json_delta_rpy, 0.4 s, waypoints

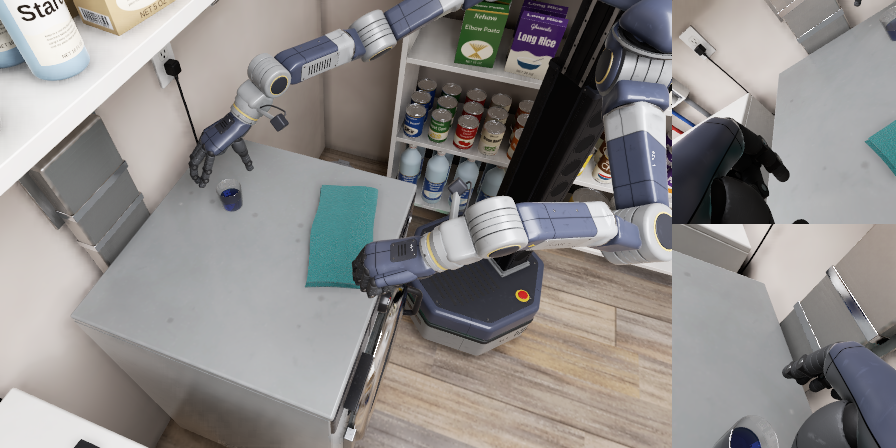R 784 -110 114, 14 2 -99, 98 13 14, 96, tips 15 -12 123, 21 102 126, 4 105 125, -13 105 122, -29 100 105. L 631 305 177, 15 -9 -98, -86 47 -18, 22, tips 15 -21 124, 15 -73 125, 6 -43 74, -10 -40 66, -22 -39 60. Camera 854 642 845, -25 -56 -79, -91 41 0

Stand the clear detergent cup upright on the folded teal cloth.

{"right": {"position": {"x": -0.9, "y": -2.4, "z": -19.7}, "grip": 0.90, "thumb": {"thumb_x": 0.1, "thumb_y": 8.9, "thumb_z": 1.0}, "index": {"index_x": 0.0, "index_y": -2.2, "index_z": 0.1}, "middle": {"middle_x": -0.1, "middle_y": -3.4, "middle_z": 0.0}, "ring": {"ring_x": 0.1, "ring_y": -2.7, "ring_z": -0.2}, "little": {"little_x": 0.9, "little_y": -0.8, "little_z": 0.2}}, "left": {"position": {"x": 0.0, "y": 0.1, "z": 0.0}, "thumb": {"thumb_x": 0.0, "thumb_y": -0.1, "thumb_z": 0.0}, "index": {"index_x": -0.2, "index_y": -0.1, "index_z": 0.0}, "middle": {"middle_x": 0.0, "middle_y": -0.1, "middle_z": 0.3}, "ring": {"ring_x": 0.0, "ring_y": 0.1, "ring_z": 0.0}, "little": {"little_x": 0.6, "little_y": -0.1, "little_z": -0.6}}}
